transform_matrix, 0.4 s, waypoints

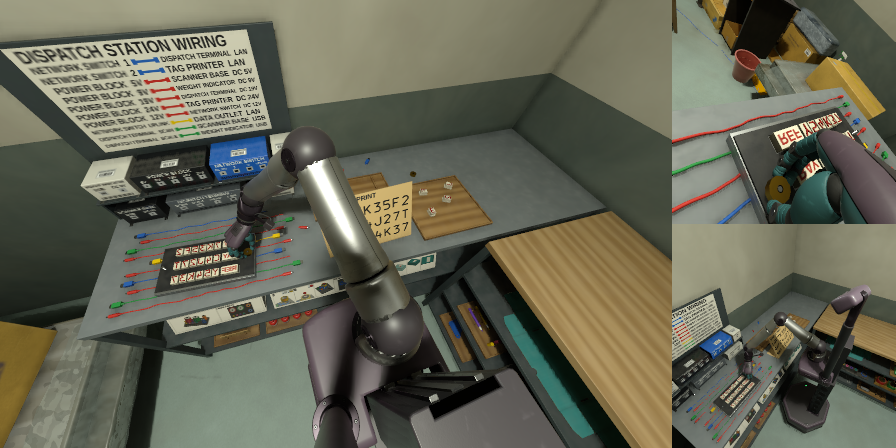R 472 316 43, 0 0 -100, -46 89 0, 22, tips 15 27 124, 24 63 125, 6 63 124, -10 40 61, -21 40 55. Base. Camera 11 131 772, 53 -18 -83, -32 -95 0
matrix: -0.886 -0.463 0.002 0.472 -0.463 0.886 0.002 0.316 -0.003 0.001 -1.000 0.043; gripper: 0.022; thumb: 0.015 0.027 0.124; index: 0.024 0.063 0.125; middle: 0.006 0.063 0.124; ring: -0.010 0.040 0.061; little: -0.021 0.040 0.055
base: 0.000 0.000 0.000

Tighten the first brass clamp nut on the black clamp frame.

matrix: -0.851 0.524 0.002 0.473 0.524 0.851 -0.004 0.316 -0.004 -0.002 -1.000 0.042; gripper: 0.007; thumb: 0.018 0.050 0.117; index: 0.023 0.054 0.122; middle: 0.006 0.056 0.122; ring: -0.009 0.041 0.057; little: -0.021 0.041 0.052
